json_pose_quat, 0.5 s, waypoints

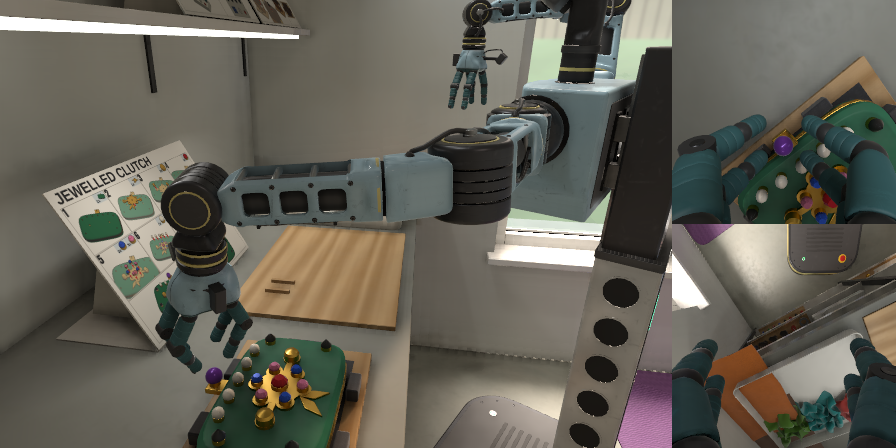R 365 -248 327, 0 0 -100, 0 100 0, 112, tips 19 -66 131, 19 66 131, -19 66 131, -19 -66 131. L 293 701 94, 14 -3 -99, -22 -98 0, 30, tips 19 23 131, 19 -23 131, -19 -23 131, -19 23 131. Base. Camera -167 1001 476, 58 -73 -36, -78 -62 0
{"right": {"position": [0.365, -0.248, 0.327], "rotation": [0.001, 0.000, -1.000, 0.000], "gripper": 0.112, "thumb": [0.019, -0.066, 0.131], "index": [0.019, 0.066, 0.131], "middle": [-0.019, 0.066, 0.131], "ring": [-0.019, -0.066, 0.131]}, "left": {"position": [0.293, 0.701, 0.094], "rotation": [0.006, 0.992, -0.109, 0.070], "gripper": 0.030, "thumb": [0.019, 0.023, 0.131], "index": [0.019, -0.023, 0.131], "middle": [-0.019, -0.023, 0.131], "ring": [-0.019, 0.023, 0.131]}, "base": [0.000, 0.000, 0.000]}

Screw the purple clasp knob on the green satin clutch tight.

{"right": {"position": [0.365, -0.247, 0.327], "rotation": [0.001, 0.000, -1.000, -0.001]}, "left": {"position": [0.294, 0.702, 0.104], "middle": [-0.019, -0.023, 0.132]}}
